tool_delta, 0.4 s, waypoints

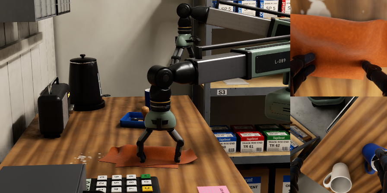R 168 302 1888, 0 100 0, -67 0 -74, 126, tips 0 -75 146, 12 74 147, -12 74 147. L 38 467 1228, -1 100 0, 99 1 -11, 84, tips 0 51 146, 12 -50 147, -12 -51 146. Camera 1365, 0 22 97, 100 1 0

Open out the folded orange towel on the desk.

R500500500 L528554501500500500501t500501500i500500500m500500500
